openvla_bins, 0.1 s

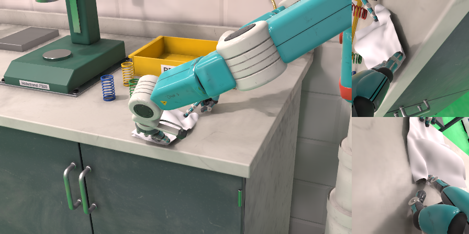R 85 -10 1078, 16 86 48, -94 28 -20, 0, tips 20 55 58, 18 97 61, 3 27 42, -7 24 39, -14 25 36. L -56 77 901, -24 91 33, -17 29 -94, 20, tips 36 -69 49, 17 -94 64, 3 -102 67, -11 -97 63, -26 -82 55. Camera 1324, -4 -89 -45

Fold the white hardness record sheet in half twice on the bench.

128 128 128 128 128 128 0 128 128 128 128 128 128 128 128 128 128 128 128 128 128 128 128 127 128 128 128 128 19 128 128 128 128 128 128 128 128 128 128 128 128 128 128 128
